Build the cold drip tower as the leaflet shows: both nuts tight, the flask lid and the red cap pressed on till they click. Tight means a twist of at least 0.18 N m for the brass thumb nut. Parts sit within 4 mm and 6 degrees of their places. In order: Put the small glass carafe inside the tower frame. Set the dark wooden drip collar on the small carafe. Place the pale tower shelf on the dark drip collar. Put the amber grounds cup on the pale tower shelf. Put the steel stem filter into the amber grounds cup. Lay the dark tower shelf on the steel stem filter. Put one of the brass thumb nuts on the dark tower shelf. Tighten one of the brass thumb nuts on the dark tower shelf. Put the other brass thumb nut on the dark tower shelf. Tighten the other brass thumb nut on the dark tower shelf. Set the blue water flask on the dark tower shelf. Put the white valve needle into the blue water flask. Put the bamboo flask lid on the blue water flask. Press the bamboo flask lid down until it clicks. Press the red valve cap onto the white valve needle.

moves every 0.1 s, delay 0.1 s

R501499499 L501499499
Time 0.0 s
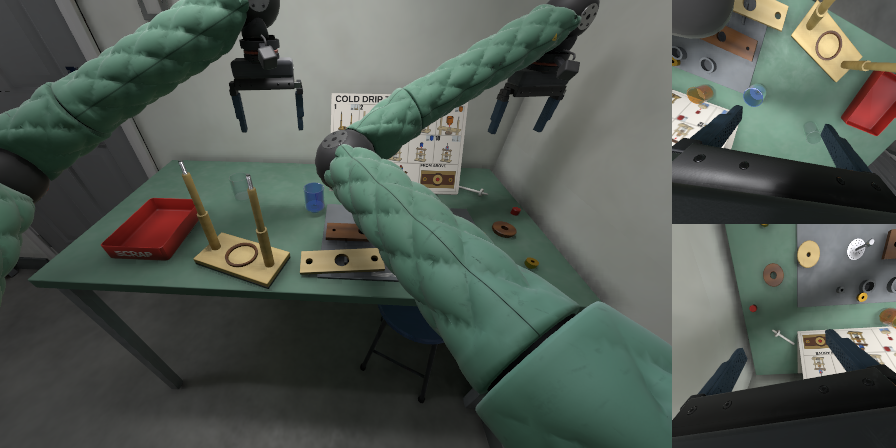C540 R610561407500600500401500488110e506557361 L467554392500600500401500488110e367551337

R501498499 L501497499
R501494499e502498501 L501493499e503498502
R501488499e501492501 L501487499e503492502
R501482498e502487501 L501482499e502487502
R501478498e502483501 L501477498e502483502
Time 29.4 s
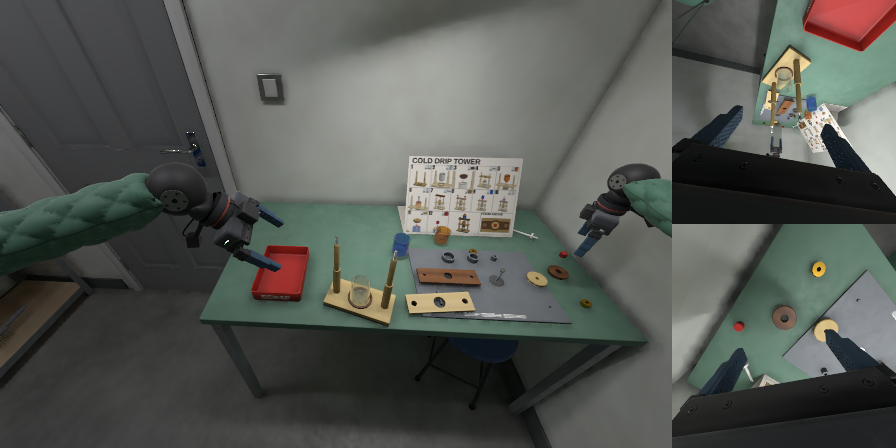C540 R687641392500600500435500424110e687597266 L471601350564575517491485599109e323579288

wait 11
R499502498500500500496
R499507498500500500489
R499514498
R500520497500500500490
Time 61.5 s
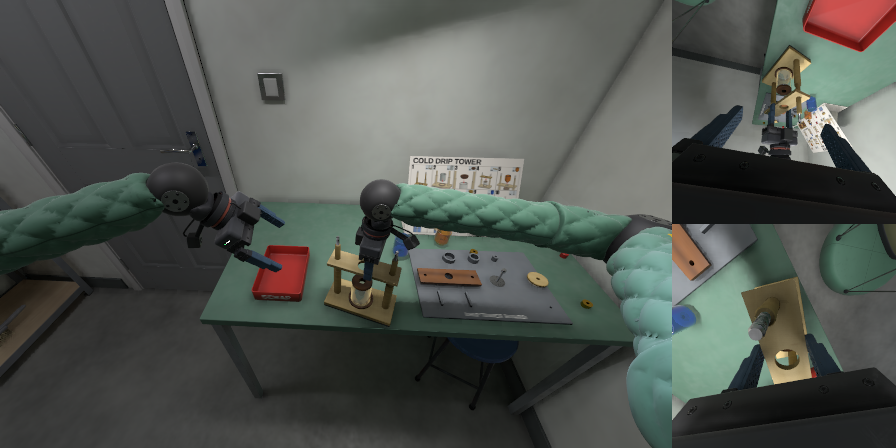C540 R524635362500600500465500406057e648589337 L472601350564575517491485599109e324578288

R501504499
R500504499
R500505499
R500505499
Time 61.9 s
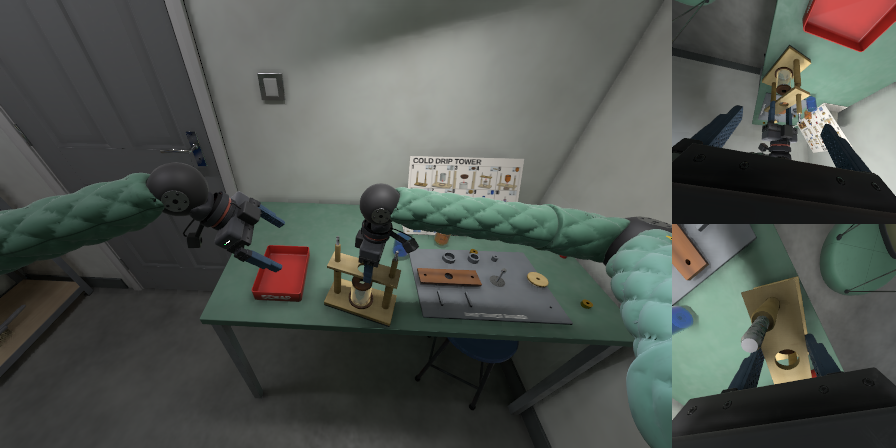C540 R524638362500600500465500406057e648590337 L472601350564575517491485599109e324578288

R501504499e499500501
R501504499
R500504499
R500505499
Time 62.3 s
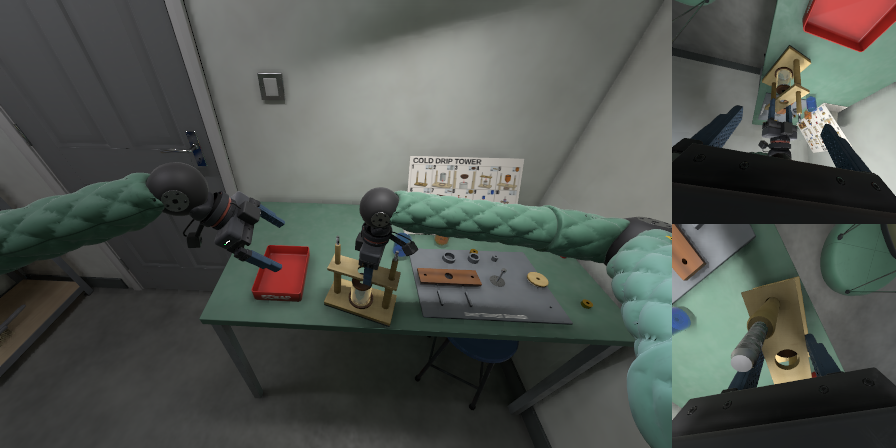C540 R524640362500600500465500406057e648590337 L472601350564575517491485599109e324578288

R500505499
R500504499
R500503499
R500502499
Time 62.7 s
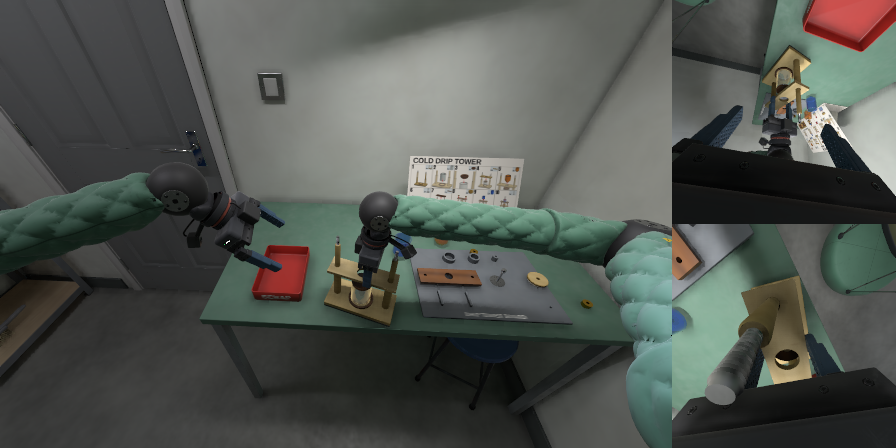C540 R524643362500600500465500406057e648591336 L472601350564575517491485599109e324578288

R500501499
R500500499
R500500499
R500501499
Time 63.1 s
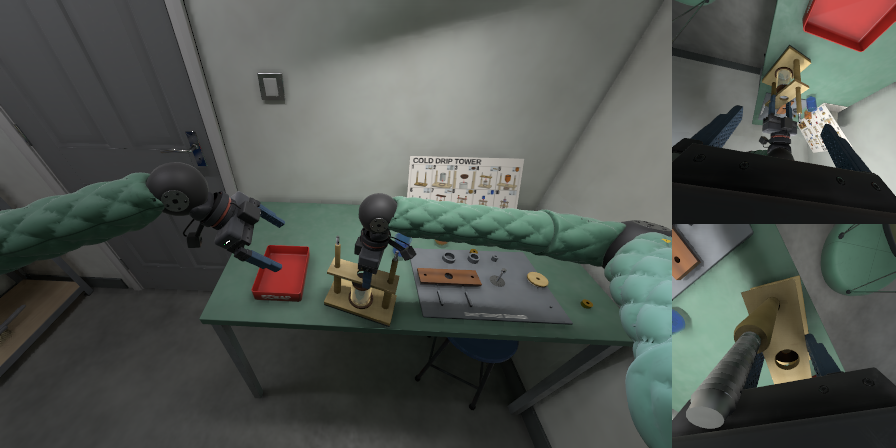C540 R524644362500600500465500406057e648592336 L472601350564575517491485599109e324578288

R500501499
R500501499
R500499499
hold
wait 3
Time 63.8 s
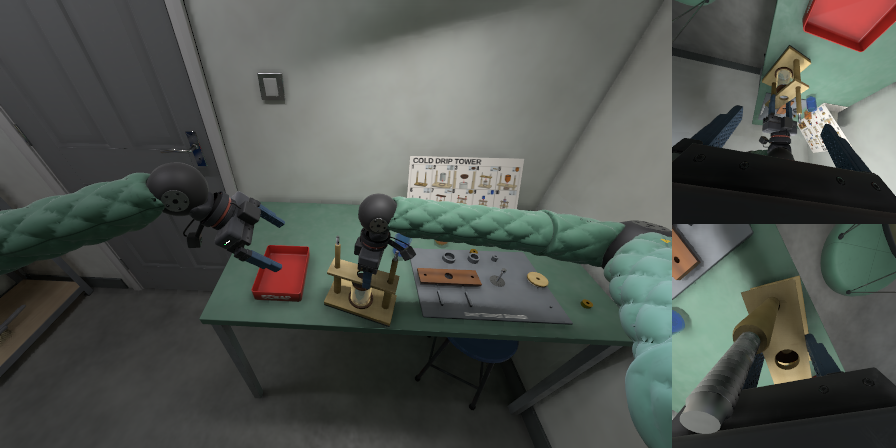C540 R524644362500600500465500406057e648592337 L472601350564575517491485599109e324578288

hold
R500499499500500500517
hold
hold
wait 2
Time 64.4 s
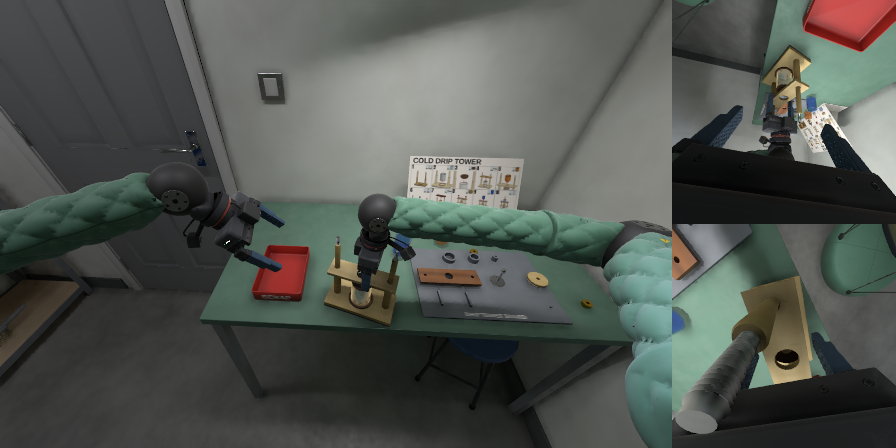C540 R524644362500600500465500406074e648592337 L472601350564575517491485599109e324578288

hold
R501494499
R501488499
R501479499
R500473499
R500466499
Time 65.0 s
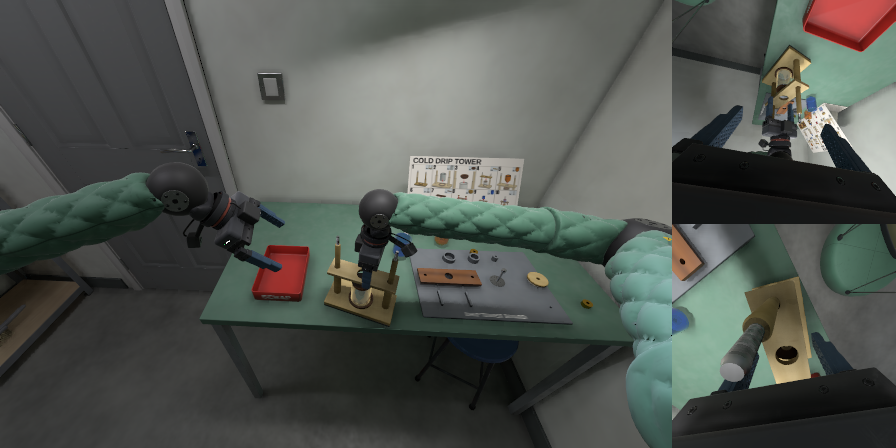C540 R524641362500600500465500406074e648590337 L472601350564575517491485599109e324578288

R500460499
R500458499
R501456499
R502456500e498479507
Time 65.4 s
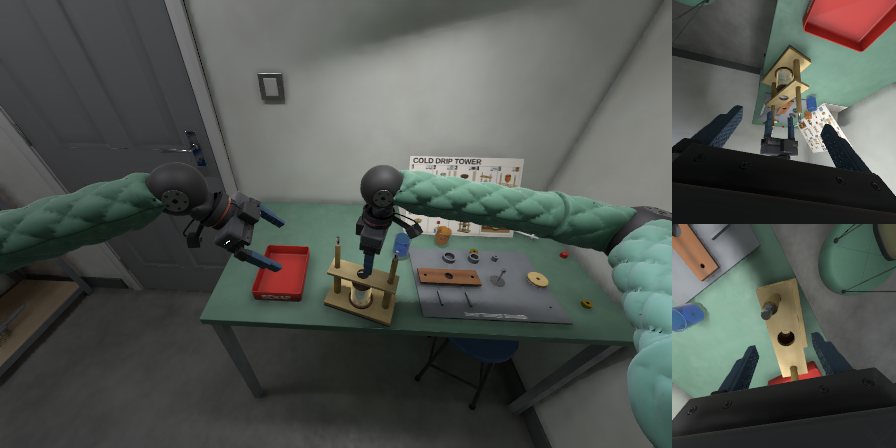C540 R524627362500600500465500406074e647584339 L472601350564575517491485599109e324578288

R505460503
R514470512500504500500
R524482521500509500503
R532494528500512501500
